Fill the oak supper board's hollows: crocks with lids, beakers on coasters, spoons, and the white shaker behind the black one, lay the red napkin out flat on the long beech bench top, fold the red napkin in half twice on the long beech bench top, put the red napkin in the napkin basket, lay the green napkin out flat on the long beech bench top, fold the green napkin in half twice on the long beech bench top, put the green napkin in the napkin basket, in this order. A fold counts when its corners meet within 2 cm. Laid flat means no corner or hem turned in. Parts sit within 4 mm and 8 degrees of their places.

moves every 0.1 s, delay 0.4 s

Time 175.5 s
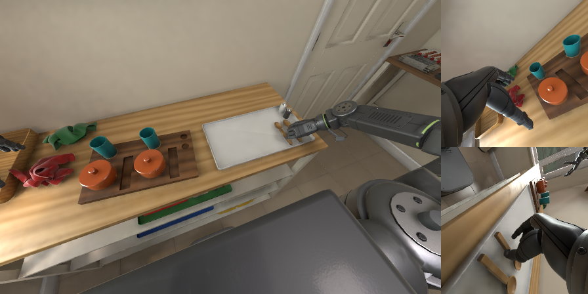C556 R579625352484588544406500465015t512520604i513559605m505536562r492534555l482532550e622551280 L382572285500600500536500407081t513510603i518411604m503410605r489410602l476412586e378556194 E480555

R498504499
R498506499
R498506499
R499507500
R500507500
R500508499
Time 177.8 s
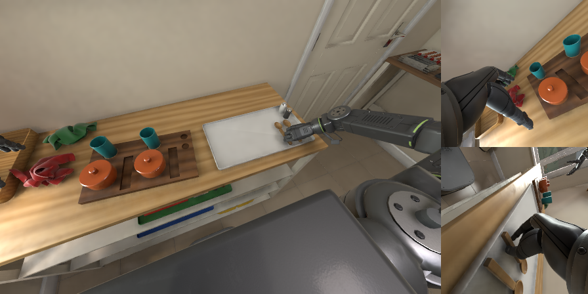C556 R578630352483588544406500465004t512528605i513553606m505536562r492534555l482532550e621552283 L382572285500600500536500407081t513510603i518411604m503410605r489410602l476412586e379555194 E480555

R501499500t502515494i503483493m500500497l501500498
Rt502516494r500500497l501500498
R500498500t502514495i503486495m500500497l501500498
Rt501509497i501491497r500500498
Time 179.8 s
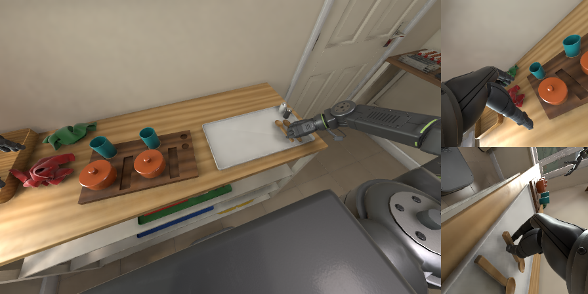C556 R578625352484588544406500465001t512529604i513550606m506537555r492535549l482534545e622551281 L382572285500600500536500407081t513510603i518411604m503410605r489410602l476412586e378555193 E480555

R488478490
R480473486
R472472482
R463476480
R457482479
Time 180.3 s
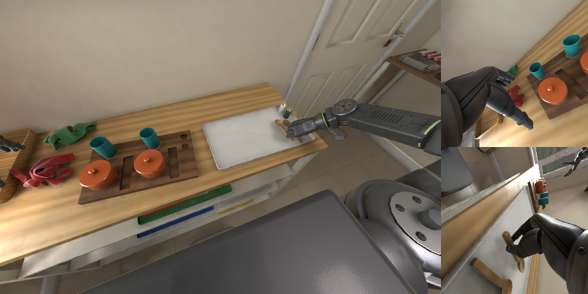C556 R576621351484588544406500465001t512529604i513550606m506537555r492535549l482534545e623551278 L382572285500600500536500407081t513510603i518411604m503410605r489410602l476412586e378555193 E480555

R452487479501500501500t502509497i502490497m500501500r500501499l500501499
R450490479t502511496i502489496m500501499
R448491479t502513496i502487496
R448491479t502514496i502486495r499501499l500500499
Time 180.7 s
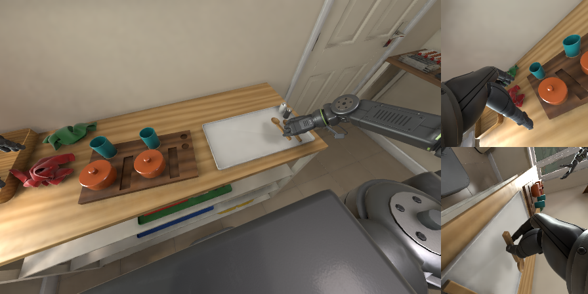C556 R566614345484588544406501465001t512529604i513550606m506537555r492535549l482534545e624550274 L382572285500600500536500407081t513510603i518411604m503410605r489410602l476412586e378555194 E480555

R448491480t502512496i502487495m500500499
R447492480501500501500t502510497i502489496
R447493480t501509497i501491497r500500499
R446493479t501508498i501492498
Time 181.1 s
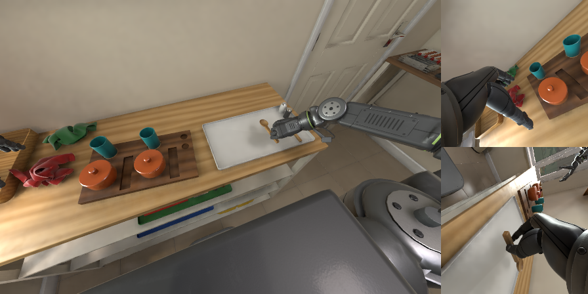C556 R550611339484588545406501465001t513530604i513549606m506538554r492536548l482535544e624549276 L382572285500600500536500407081t513510603i518411604m503410605r489410602l476412586e379555194 E480555

R446493478t501509497i502491497m500500501r500499500
R446492478i502491497r500500501l500500501
R446492478501501502500i501491497
R446492479t500508497r500500501e474504543
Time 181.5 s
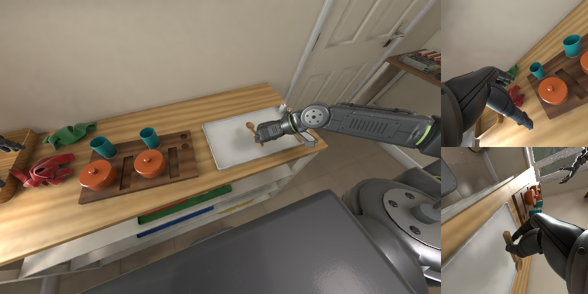C556 R534609333484588545406501466002t513530605i513550606m506538553r491536547l482535543e621550283 L382572285500600500536500407081t513510603i518411604m503410605r489410602l476412586e379555194 E480555

R447492479t501509497i501490497
R448492480t501511496i502489496r500500499
R448492480t501512496i502487496m500500499l500500499
R448492480t501514495i502486495
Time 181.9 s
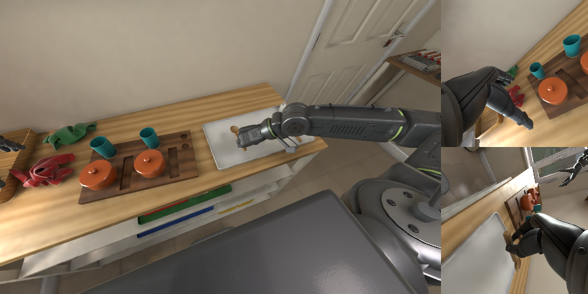C556 R517607326484587546406500466002t513530604i513550606m506538554r491536548l481535544e615552295 L382572285500600500536500407081t513510603i518411604m503410605r489410602l476412586e379555194 E480555

R448492480t501515495i502485494e450508544
R449493479501501501500t501516494i503484493
R449493479t501514495i502486495
R449493478t501509497i502491497
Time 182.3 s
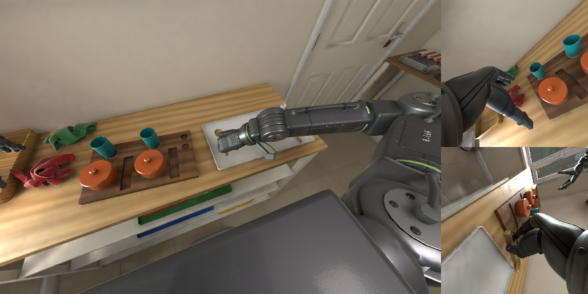C556 R501605320484587546406500466001t513530604i513549606m506538553r491536547l481535543e603554309 L382572284500600500536500407081t513510603i518411604m503410605r489410602l476412586e379556193 E480555

R449494478t501508498i501493498
R450494479t501509497i502491497m500500501
R456495481t501511496i502489496l501500500
R463495484t501513496i502487496m500500499
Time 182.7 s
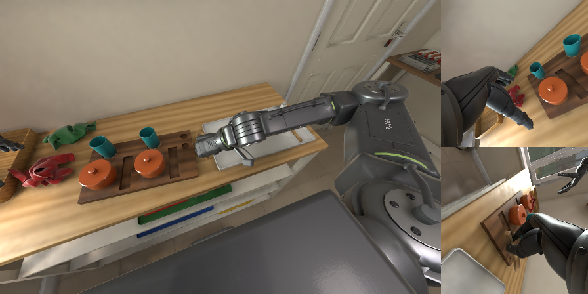C556 R485602313484587547406500467001t513530604i513549606m506538553r491536547l481535543e585556321 L383571284500600500536500407081t513510603i518411604m503410605r489410602l476412586e379555193 E480555

R472496488t502514495i502486495m500500499
R480497491501500501500t501509497i501490497
R488498494t501507498i501492497m500500501
Rr500500501l500500501
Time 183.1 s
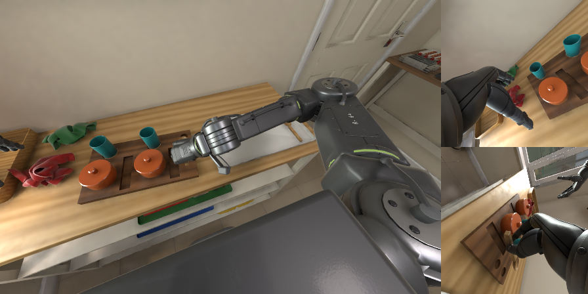C556 R470601307484587547406500467001t513530604i514550606m506538554r491536547l482535543e567559327 L383571284500600500536500407081t513510603i518411604m503410605r489410602l476412586e379555193 E480555

hold
Rm500500501
hold
hold
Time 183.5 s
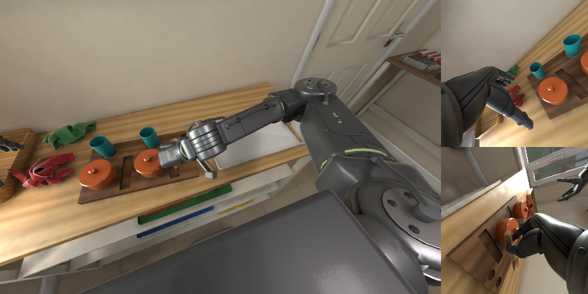C556 R465600305484587547406500467002t513530604i514550606m506538553r491536548l482535543e560560328 L383571284500600500536500407081t513510603i518411604m503410605r489410602l476412586e379555193 E480555

hold
hold
R503500500
hold
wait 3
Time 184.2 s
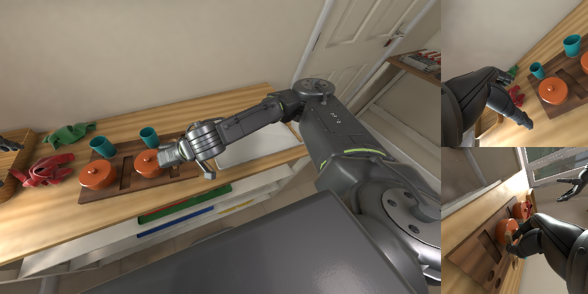C556 R465600305483586547406500467002t513529604i514550606m506538554r492536548l482535544e559560328 L383571284500600500536500407081t513510603i518411604m503410605r489410602l476412586e379555193 E480555

R497499499
R493498497501501500500
R486497496502502501500
R479497494503502501500e471499502
R471496492505502501500
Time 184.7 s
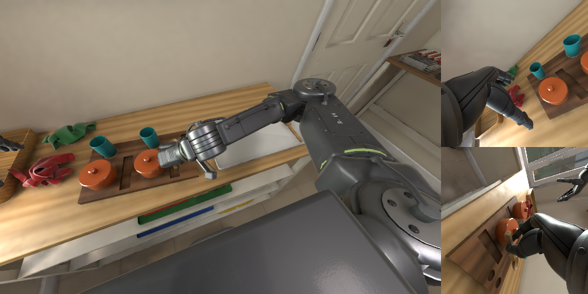C556 R465600305483586547406500467002t513529604i514550606m506538554r492536548l482535544e560560328 L383571284500600500536500407081t513510603i518411604m503410605r489410602l476412586e379555193 E480555

R464496489505502502500
R459496488505502502500
R457497487504502502500t501510497i501491497
R456498488t501511497i501489497m500500499r500500499
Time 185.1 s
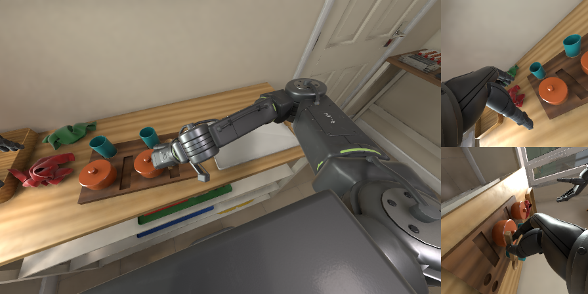C556 R459600304484585550405500469002t513529604i514550606m506538554r492536548l482535544e552560329 L383571284500600500536500407081t513510603i518411604m503410605r489410602l476412586e379555193 E480555

R455499489502501501500t502513496i502488496l500500499
R454500489t501514495i502486495
R454500489t502515494i503484494m500500499e454499486
R453500489t502516494e456498484
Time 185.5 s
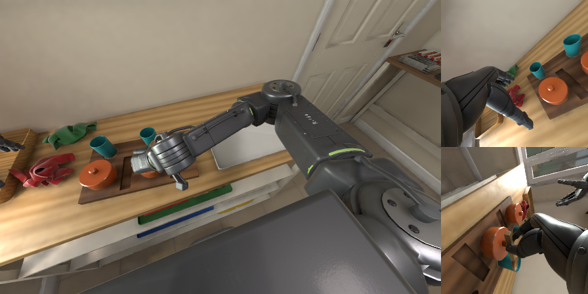C556 R446599300484583554404500471001t513530604i513550606m506538554r492536548l482535544e536562327 L383572284500600500536500407081t513510603i518411604m503410605r489410602l476412586e379555193 E480555

R453502490
R457509492t502515494r500501499
R462518495i501483493
R472529500e481526483
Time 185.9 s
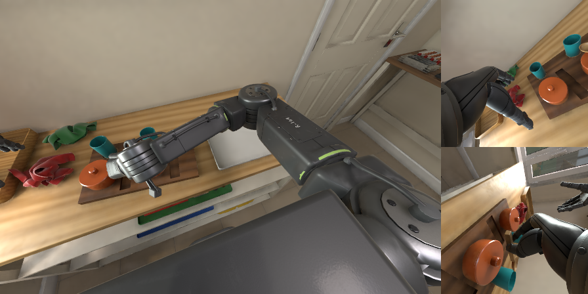C556 R431599297484582555404501472000t513531604i515550606m506538553r492536547l481535543e522561323 L383571284500600500536500407081t513510603i518411604m503410605r489410602l476412586e379555193 E480555

R482536503e491534485
R491537506e499539487
R496533506e503537488
R498526505e504529490
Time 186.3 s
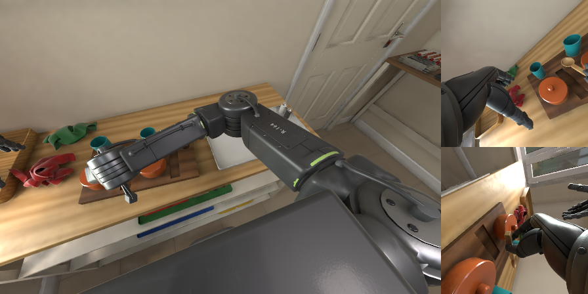C556 R418604295484582555404501472000t513531604i516549606m506538553r492536547l481535543e512564317 L383572284500600500536500407081t513510603i518411604m503410605r489410602l476412586e379555194 E480555

R499519504t503513496i500486495
R500512502t503508498i499491497
Rt502507498i499492497m500500501r500499501
Rl501500501
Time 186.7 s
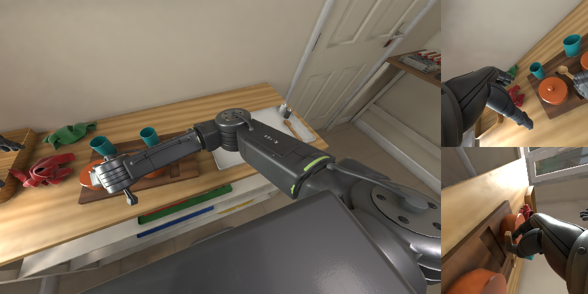C556 R415615297484582555404500472000t513531604i516549606m506538553r492537547l481535543e512575313 L383571284500600500536500407081t513510603i518411604m503410605r489410602l476412586e379555193 E480555

Ri501493498
Rm500500501r500500501
hold
hold
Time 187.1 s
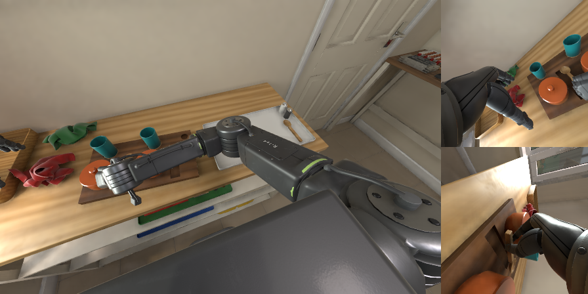C556 R415618297484582555404500472001t515530605i513550606m506538553r492536547l482535543e512578312 L383572284500600500536500407081t513510603i518411604m503410605r489410602l476412586e379555194 E480555

R500500500500498500500
R499501500500497500500
R499502501500495500500
R499503501500494500500t499507498i501491498
R499504501500494500500
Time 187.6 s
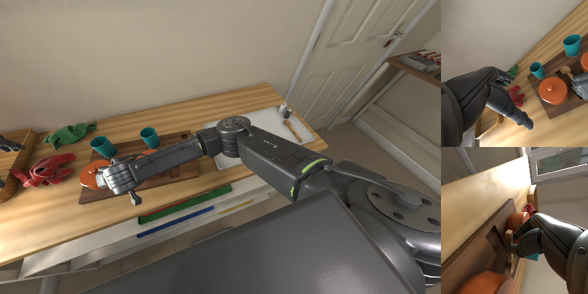C556 R415618297484582555404500471001t515530605i513550606m506538554r492536548l482535544e512578312 L383572284500600500536500407081t513510603i518411604m503410605r489410602l476412586e379555194 E480555

R499505501500494500500
R499506500
R500507500e501508496
R500508499e502513494
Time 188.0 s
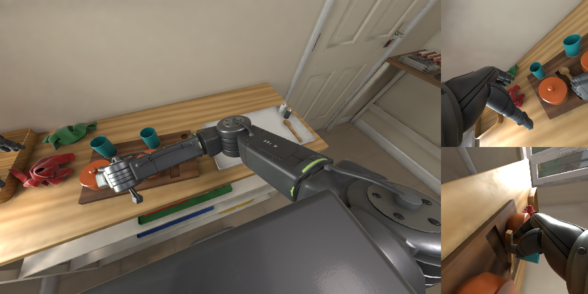C556 R414619298481582554406500466001t514530605i513550606m506538554r492536548l482535544e513578313 L383572284500600500536500407081t513510603i518411604m503410605r489410602l476412586e379555194 E480555

R501508499e502515494
Re501511495
hold
hold
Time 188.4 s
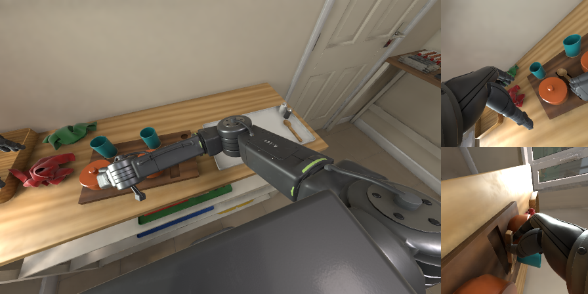C556 R413621298479582553407500462002t514530605i513550606m506538554r492536548l482535544e513580312 L383572284500600500536500407081t513510603i518411604m503410605r489410602l476412586e379555193 E480555

hold
hold
R501500499
R501502500
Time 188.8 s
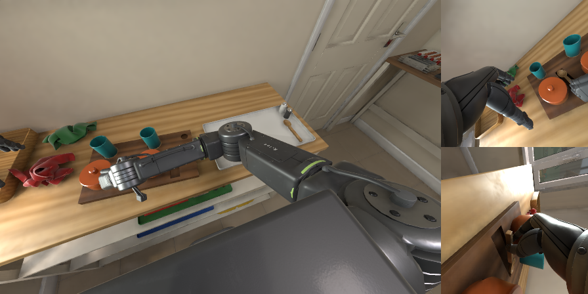C556 R413623298479582553407500462002t514530605i513550606m506538554r492536548l482535544e514582311 L383572284500600500536500407081t513510603i518411604m503410605r489410602l476412586e379555194 E480555

R501503500
R500505500500501500500
R500505500t499508497
R500506499
R501506499
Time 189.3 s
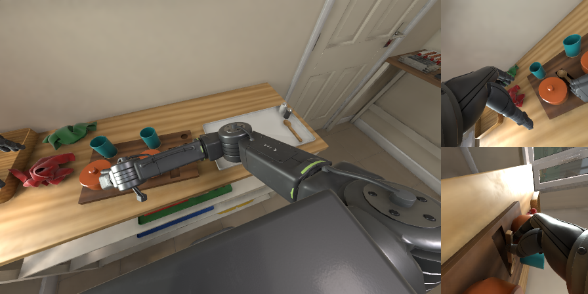C556 R413624298479582553407500462002t514530605i513550606m506538554r492536548l482535544e514582311 L383572284500600500536500407081t513510603i518411604m503410605r489410602l476412586e379555194 E480555

R501506499
R502506500
R501505500
R501504500
